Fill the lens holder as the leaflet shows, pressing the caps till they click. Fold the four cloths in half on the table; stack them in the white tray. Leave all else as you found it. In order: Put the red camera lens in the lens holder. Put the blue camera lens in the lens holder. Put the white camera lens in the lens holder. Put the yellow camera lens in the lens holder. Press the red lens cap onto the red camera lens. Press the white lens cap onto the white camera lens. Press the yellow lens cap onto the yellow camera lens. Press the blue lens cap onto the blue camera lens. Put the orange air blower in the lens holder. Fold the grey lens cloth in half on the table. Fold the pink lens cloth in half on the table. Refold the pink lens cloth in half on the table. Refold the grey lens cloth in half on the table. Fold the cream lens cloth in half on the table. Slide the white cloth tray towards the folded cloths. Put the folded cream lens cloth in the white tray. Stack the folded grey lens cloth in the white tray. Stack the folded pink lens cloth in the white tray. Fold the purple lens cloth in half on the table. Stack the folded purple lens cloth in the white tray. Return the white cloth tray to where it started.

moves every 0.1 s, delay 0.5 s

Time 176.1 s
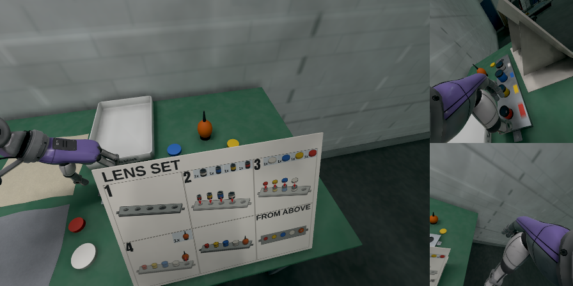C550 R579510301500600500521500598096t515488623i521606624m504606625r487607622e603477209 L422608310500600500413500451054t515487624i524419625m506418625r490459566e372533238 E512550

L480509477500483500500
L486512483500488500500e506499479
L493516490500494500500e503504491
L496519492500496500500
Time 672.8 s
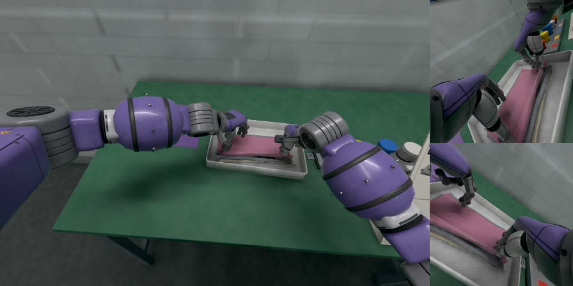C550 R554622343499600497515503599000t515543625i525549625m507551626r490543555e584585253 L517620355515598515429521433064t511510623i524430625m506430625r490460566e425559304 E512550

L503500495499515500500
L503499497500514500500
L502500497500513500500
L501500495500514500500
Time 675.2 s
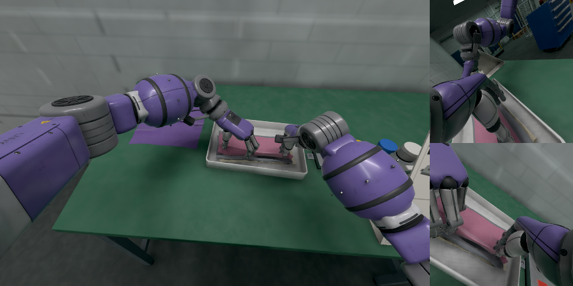C550 R555622343499600497515503599000t515543625i525549625m507551626r490543555e584585253 L518620341519598490415521549065t509511623i524430625m506430625r490460566e443558308 E512550

hold
L499500500500500500500
hold
hold
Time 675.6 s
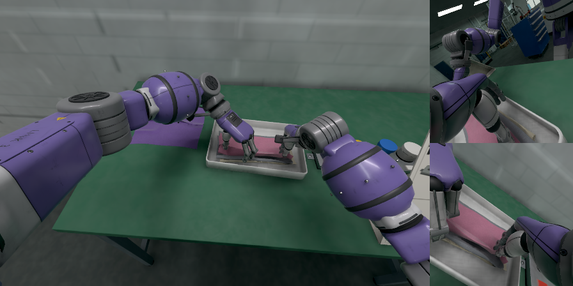C550 R555623343499600497515503599000t515543625i525549625m507551626r490543555e584585253 L518620339516598487424521561065t509511623i524430625m506430625r490460566e450557309 E512550

hold
L499500500
L497500500
L496500500
L496500500
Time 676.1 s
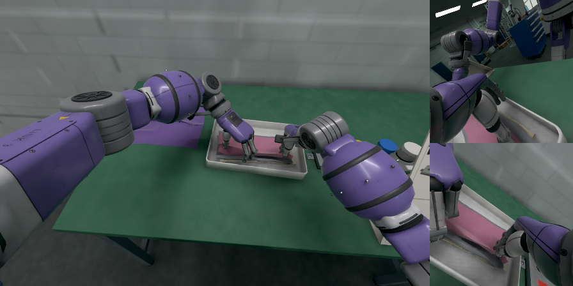C550 R555622343499600497515503599000t515543625i525549625m507551626r490543555e584585253 L517620339516598487424521561065t509511623i524430625m506430625r490460566e450557309 E512550

L497500500
L497500501
L496500501
L496500501
L496500500
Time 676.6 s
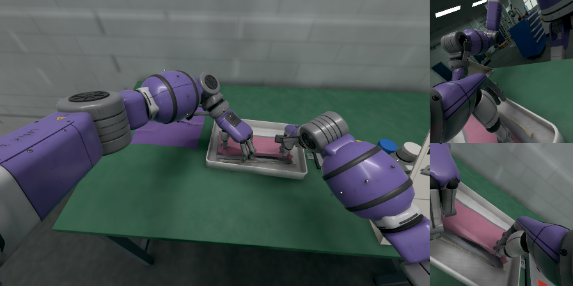C550 R555622343499600497515503599000t515543625i525549625m507551626r490543555e584585253 L516620339516598487424521561065t509511623i524430625m506430625r490460566e448557309 E512550

L496500500
hold
hold
hold
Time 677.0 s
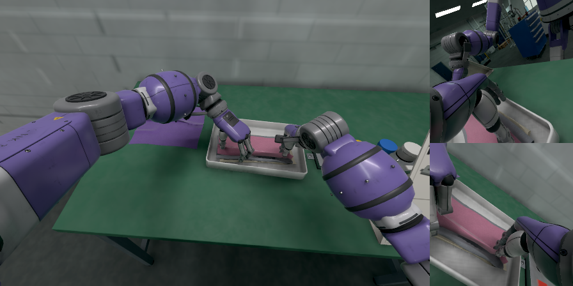C550 R555622343499600497515503599000t515543625i525549625m507551626r490543555e584585253 L515620339516598487424521561065t509511623i524430625m506430625r490460566e447557309 E512550

Rt506543475i492480489m497479486r500499501 L501499503499498498500
R500501500t502520490i497497498m499494494r500498504 L502497506497495496500
R500502499t500491498i500514501m500512498r500496507 L503497507496494495500
Rt500480500i500518501m500517499r500499506 L503498506497494496500
R500500499t500477500i500520500m500518500r500499506 L503500504498495497500
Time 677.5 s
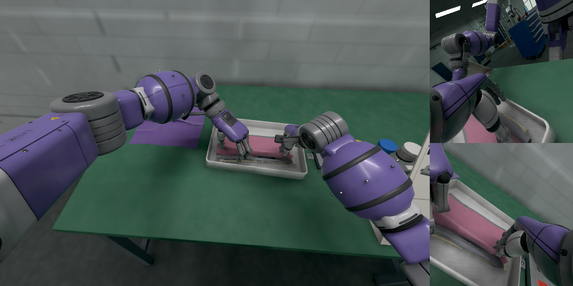C550 R554622343499600497515503599000t515543625i525549625m507551626r490543555e584585253 L514620339516598487424521561064t508509623i524430625m506430625r490460566e446557309 E512550

Rt500484501i499511499m500511501r500500504 L502502503499496498500
Rt500496500i499503499m500503500 L502503502500496499500
Ri499498499m500499500 L502504501500496500500
Rr500500501 L502504501500496500500
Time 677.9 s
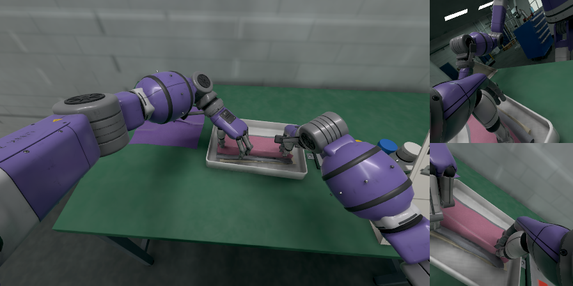C550 R555623343499600497515503599000t515542624i525557626m506557624r490540561e584585253 L515619341523596484421528555064t508510623i524430625m506430625r490460566e447558308 E512550

R500500499i500499500 L502503501499496499500
L501502498499497499500
R500500499 L499501495500497500500
R500499498 L499500493500497500500
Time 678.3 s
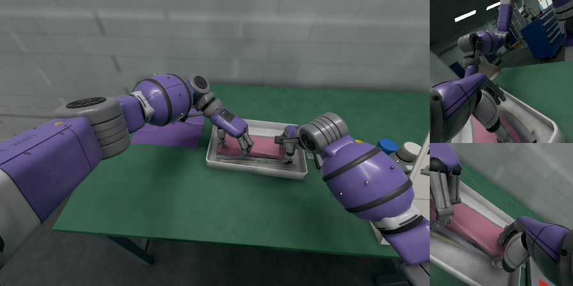C550 R554623342499600497515503599032t515523625i524571625m506571625r490540565e584585252 L516619342526595484419530550065t509511623i524430625m506430625r490460566e447560308 E512550

L499500493500498499500
R500499499 L499500493500498499500
R500499499 L499500493500498499500
R500499498 L499500493500498499500e488498499
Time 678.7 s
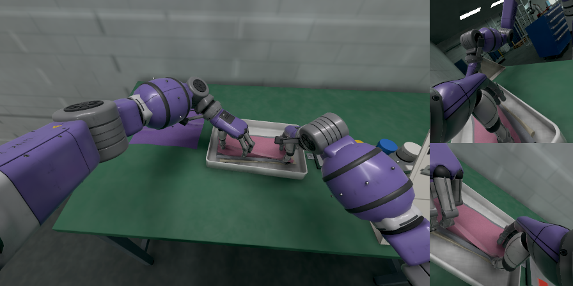C550 R554623342499600497515503599030t515524625i524569625m506570625r490540566e584585252 L516621342527595485416531545065t509511623i524430625m506430625r490460566e444561307 E512550

L499500494500497500500e489498499
R500499499 L500499494499497500500e490500498
L500500493499498499500
R500500499
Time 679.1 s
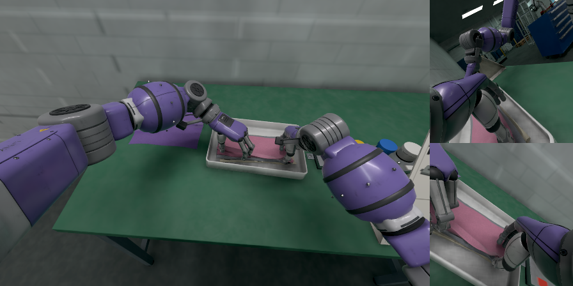C550 R554622342499600497515503599030t515524625i524569625m506570625r490540566e584585252 L516621339528595486415532542065t509511623i524430625m506430625r490460566e438562306 E512550

hold
R500500500
hold
L500499500
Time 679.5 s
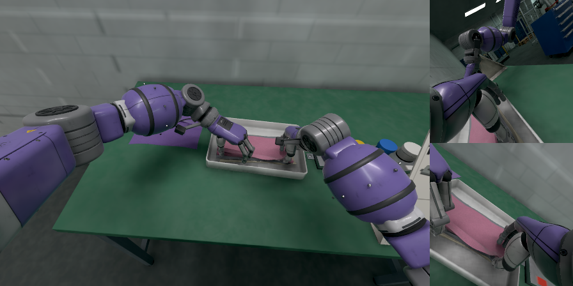C550 R554622341499600497515503599030t515524625i524569625m506570625r490540566e585585251 L516620336529595487414532539065t509511623i524430625m506430625r490460566e434562305 E512550

R500496499 L500496499
R500493498 L500492498
R500492498 L500490497
R500492499 L500491498
R500491500 L500493502
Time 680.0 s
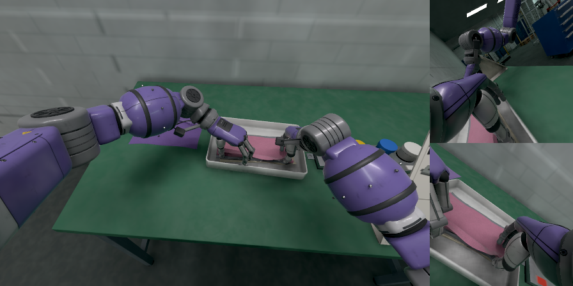C550 R554622341499600497515503599030t515524625i524569625m506570625r490540566e585585251 L516620336530594487414533538065t509511623i524430625m506430625r490460566e433562305 E512550

R500492500 L500494506
R500493499 L501495508
R500492499 L501496508
R499492499 L501496507
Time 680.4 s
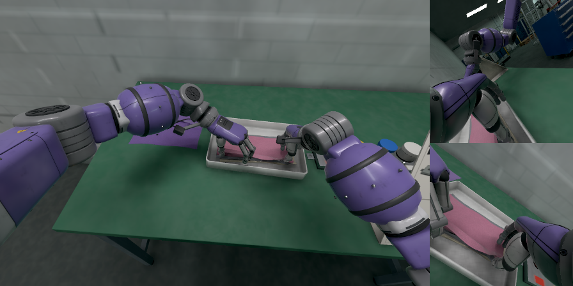C550 R554619340499600497515503599030t515524625i524569625m506570625r490540566e585584252 L516617335530594487414533538065t509511623i524430625m506430625r490460566e431560305 E512550

R499493500 L501496507
L501497505
R500499500
hold
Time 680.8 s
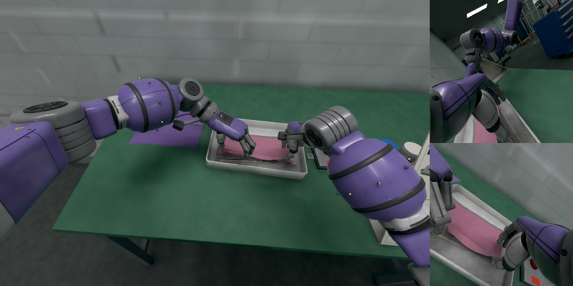C550 R554616340499600497515503599030t515524625i524569625m506570625r490540566e586583252 L516615337530594486414533538065t509511623i524430625m506430625r490460566e433559306 E512550

hold
hold
hold
L500502508
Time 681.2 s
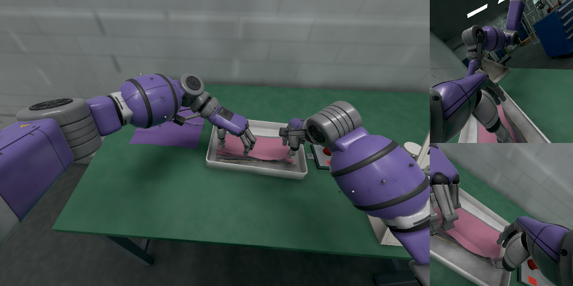C550 R554613340499600497515503599030t515524625i524569625m506570625r490540566e586583253 L516613340530594486414533538066t509511623i524430625m506430625r490460566e435559307 E512550

L500504515
L501504519
L501504519
L501507515
L501511510
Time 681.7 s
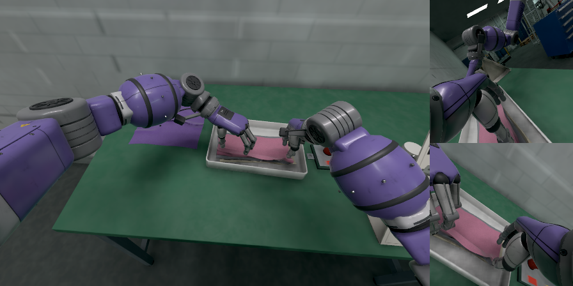C550 R554613340499600497515503599030t515524625i524569625m506570625r490540566e586583253 L516614341530594487414533538066t509511623i524430625m506430625r490460566e436559307 E512550

L501512508
L501511506
L501508501
L500505495
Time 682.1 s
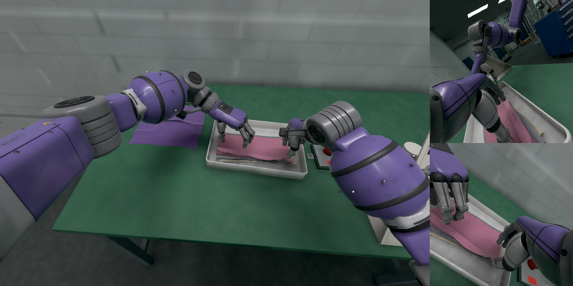C550 R554614340499600497515503599030t515524625i524569625m506570625r490540566e586583253 L517616348530594486414533538066t509511623i524430625m506430625r490460566e446559308 E512550

L499503492
L499501491
L499500492e483499500
L499500492e485499500
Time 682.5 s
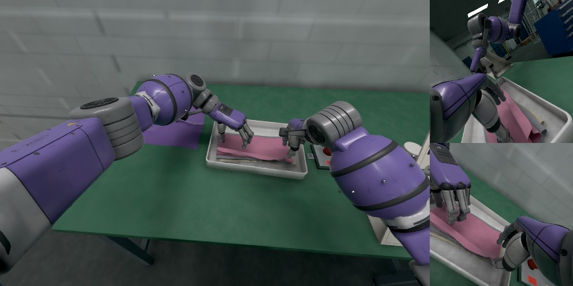C550 R554614340499600497515503599030t515524625i524569625m506570625r490540566e586583253 L517620350530594486414533538066t509511623i524430625m506430625r490460566e454560308 E512550

L499500491500500500500e486500498
L499500491
L499500491
L500501490
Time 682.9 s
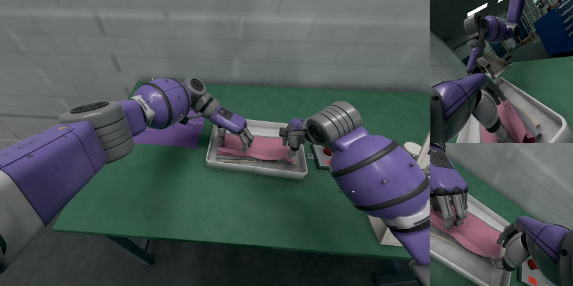C550 R554614339499600497515503599030t515524625i524569625m506570625r490540566e586583253 L517621346530595487414533538066t509511623i524430625m506430625r490460566e447561307 E512550

hold
L500500498
hold
hold
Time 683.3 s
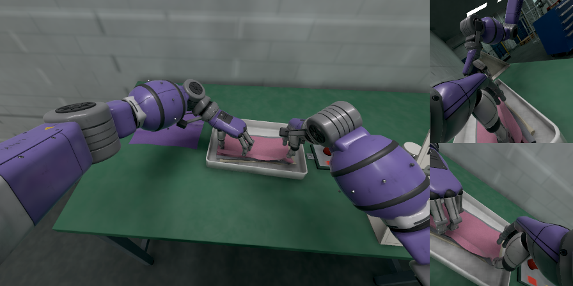C550 R554614340499600497515503599030t515524625i524569625m506570625r490540566e586583253 L516621343530595487414532538066t509511623i524430625m506430625r490460566e441561307 E512550

L499500496
L499500492499500499500
L498500490499500498500
L498499490
L498500490500500499500
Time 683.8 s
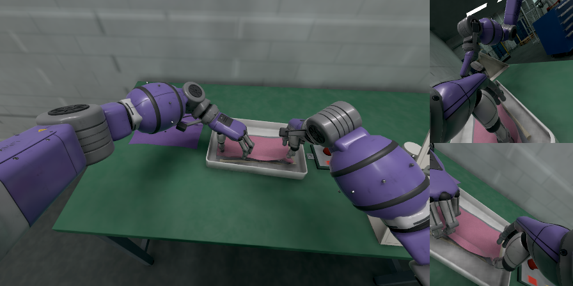C550 R554614340499600497515503599030t515524625i524569625m506570625r490540566e586583253 L516621342530595487414533538066t509511623i524430625m506430625r490460566e439561306 E512550

L498499490499500498500
L499496491
L499492492
L500490494500500501500
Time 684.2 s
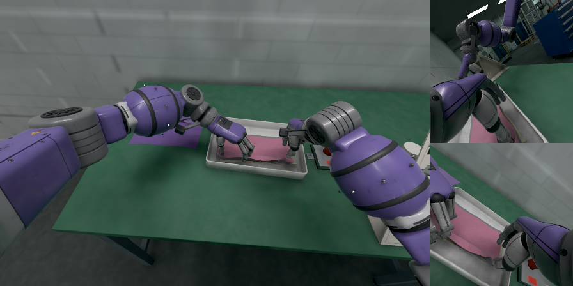C550 R554614340499600497515503599030t515524625i524569625m506570625r490540566e586583253 L516621338531594486414534538066t509511623i524430625m506430625r490460566e435562305 E512550

L500488497
L501487498501500501500
L500488499
L500493499
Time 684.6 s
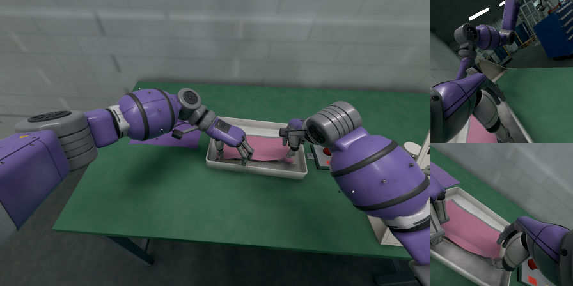C550 R554614340499600497515503599030t515524625i524569625m506570625r490540566e586583253 L515619334533593485415536538066t509511623i524430625m506430625r490460566e431563304 E512550

hold
hold
hold
R499497503t500495500i500505500m500505500 L499497505500494502500t506491502i500485500m500485500e494492501
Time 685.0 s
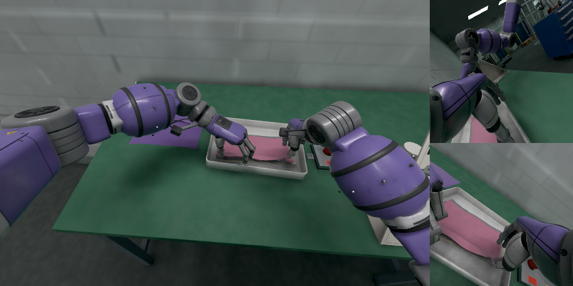C550 R554614340499600497515503599030t515524625i524569625m506570625r490540566e586583253 L515614333532594487414534538066t509511623i524430625m506430625r490460566e428560304 E512550

R499495506500501500500t500489500i500511500m500511500 L497493509501487504500t506485502
R499495506t500486500i500514500m500514500 L496491512501484504500t505486501
R500496506 L496492512501485504500t502489500
R500496506 L497492512501485505500t501499500i500501500m500501500
R500496507500501500500 L497492512501484505500t501485500i499509499m500509498r500500498
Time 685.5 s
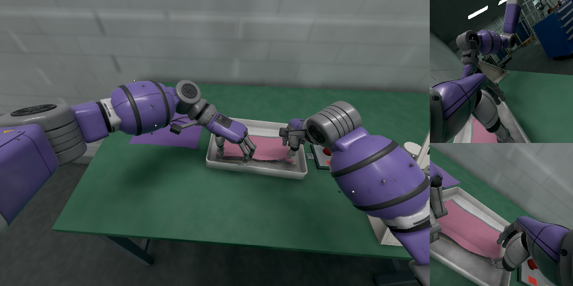C550 R554614340499600497515503599030t515524625i524569625m506570625r490540566e586583253 L515614333531594487414534537066t509511623i524430625m506430625r490460566e427559305 E512550

R499497507 L497495512500484504500t500496500i500499500m500499500r500500501
R499498507500501500500 L496498513498483503500t500486499i500504500m500504499r500500499
R499499507 L496501512498483503500t500504500i501495501m500495501r500500501e497485503
R499499508 L496501513498483504500t500504500i500497500
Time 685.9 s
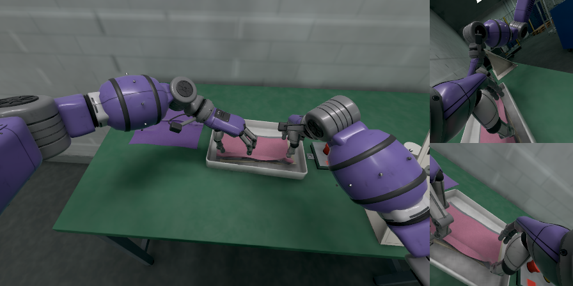C550 R554611343499600497516503599058t515511625i524583625m506584625r490540566e585582256 L514610338527596495405528517064t515495624i524416625m506416625r490460566e421553305 E512550

R500500508499501500500 L496500514497483504500
R500501507 L496501514497483503500
R500500507 L496500513498483503500
R499500506 L497500512498483503500
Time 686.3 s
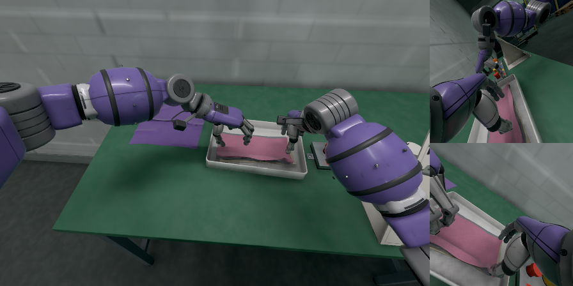C550 R554610345499600497517504598059t515510625i524584625m506584625r490540566e583581259 L512609344522598499403522493050t515485624i524419625m506419625r490460565e419548305 E512550

R499501507 L497501513498482504500e508482507
R499501507500501500500 L497501514497483504500e509486506
R500500508 L497500514497483503500e508492504
R500499508 L497500514498482503500e507497503
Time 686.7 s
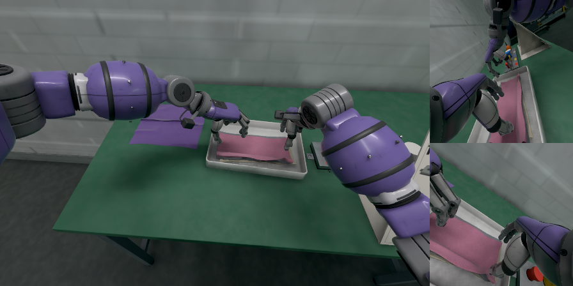C550 R553611349499600496518505598059t515510625i524584625m506584625r490540566e581580261 L510609350516599501408515465060t515490625i523416625m506416625r490460566e419541307 E512550

R499501507499500500500 L497502514498482503500e508500503
R499500506 L496501515498482503500
R500498507500501500500 L496500515498483503500
R499500507 L496502513497483504500
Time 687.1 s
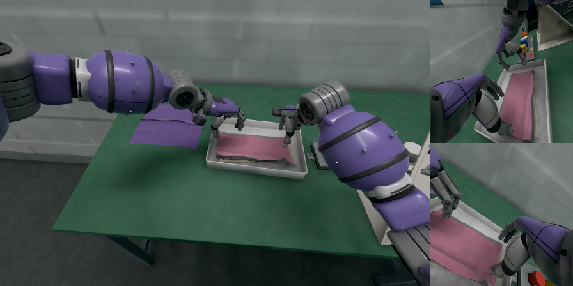C550 R553611352499600495519505598059t515510625i524584625m506584625r490540566e580579264 L508609355511599500417510445060t515490625i523416625m506416625r490460566e423535309 E512550

R499500507 L496500513497483504500
R499500507 L497501513498483503500
R500500507499501500500 L496501514498483503500
R499500508 L496501514498483504500
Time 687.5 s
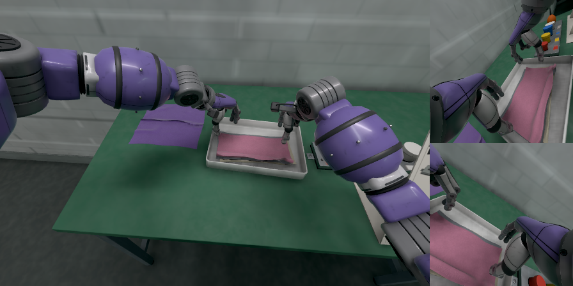C550 R553610355499600494520506598059t515510625i524584625m506584625r490540566e578578266 L507610362506600499436503423060t515490625i523416625m506416625r490460566e426536310 E512550

R499500508 L496501514497483504500
R500500507 L498501513498484503500e519498504
L499500508499490502500
R500500501
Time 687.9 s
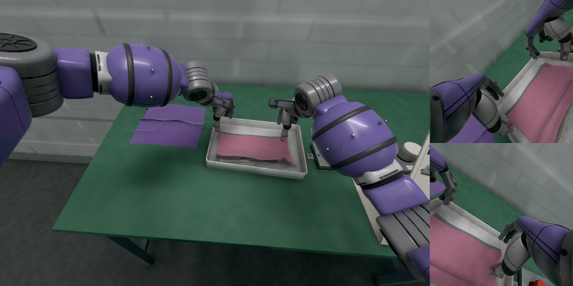C550 R553610358499600494521506598059t515510625i524584625m506584625r490540566e576576269 L505610368502600496458497409060t515490625i523416625m506416625r490460566e431537312 E512550

hold
hold
hold
B499503501
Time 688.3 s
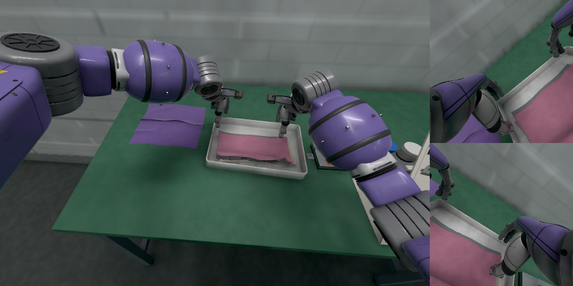C550 R552610361499600493521507598059t515510625i524584625m506584625r490540566e574575271 L504611372499600493478493403060t515490625i523416625m506416625r490460566e438536313 E512550

B497508503
B495514506
B493518508
B491523510
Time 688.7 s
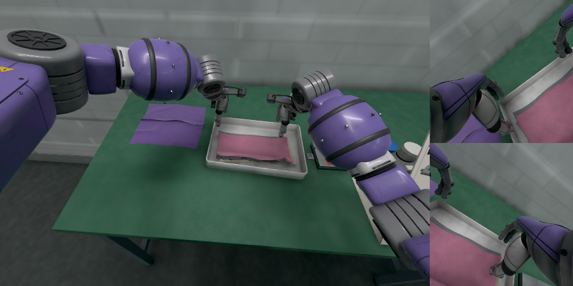C550 R552610361499600494521506598059t515510625i524584625m506584625r490540566e574575271 L503610373499600493479493403060t515490625i523416625m506416625r490460566e438536313 E512550

B489527511
B488531513
B487534514
B487535515
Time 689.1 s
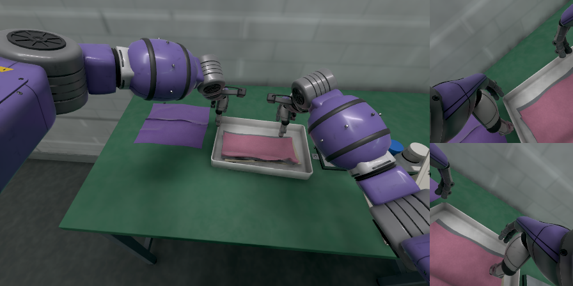C550 R552611361499600494521507598059t515510625i524584625m506584625r490540566e574575271 L503610373499600493479493403060t515490625i523416625m506416625r490460566e438536313 E512550

B487536515
B486536516
B486535515
B487534514
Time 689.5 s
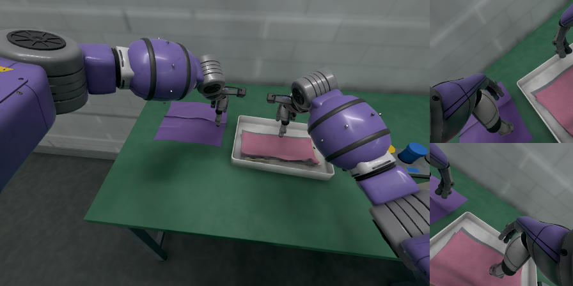C550 R552610361499600494521507598059t515510625i524584625m506584625r490540566e574575271 L503610373499600493479493403060t515490625i523416625m506416625r490460566e438536313 E512550

B488532513
B489528512
B491525511
B492520509
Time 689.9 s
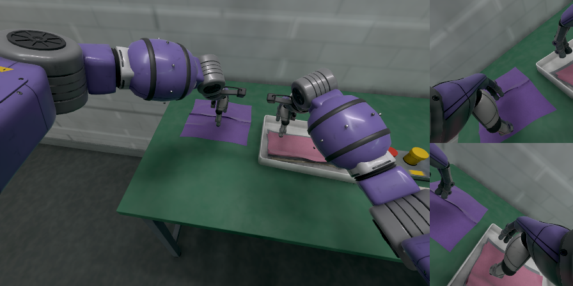C550 R553610361499600494521507598059t515510625i524584625m506584625r490540566e575575271 L503610373499600493479493403060t515490625i523416625m506416625r490460566e439536313 E512550

B494514506
B496509504
B499504502
hold
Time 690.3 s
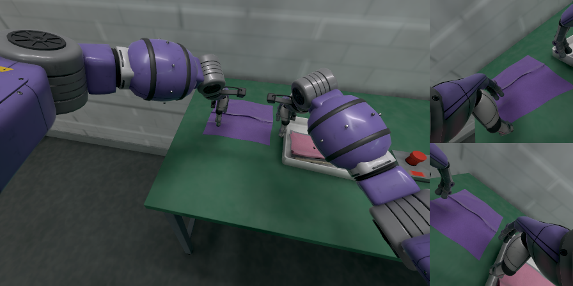C550 R552610361499600494521506598059t515510625i524584625m506584625r490540566e574575271 L503610373499600493479493403060t515490625i523416625m506416625r490460566e438536313 E512550

hold
hold
hold
hold
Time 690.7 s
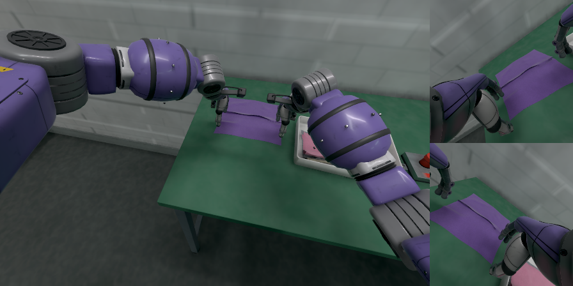C550 R553610361499600494521506598059t515510625i524584625m506584625r490540566e575575271 L504610373499600493479493403060t515490625i523416625m506416625r490460566e438536313 E512550

hold
L500500500
hold
hold
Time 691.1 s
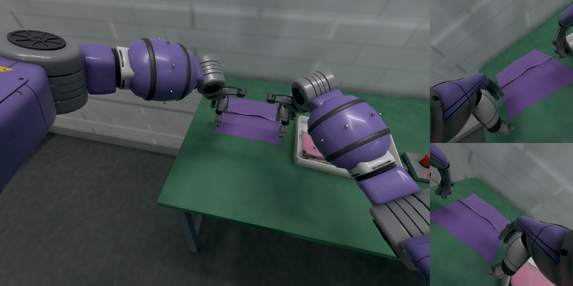C550 R552610361499600494521506598059t515510625i524584625m506584625r490540566e574575271 L503610373499600493479493403060t515490625i523416625m506416625r490460566e438536313 E512550

R500511503 L501511504
R500521507 L502522508
R500527508 L503528509
R500525508500501500500 L503524510
R500521505 L502521505
R500515503 L501516502
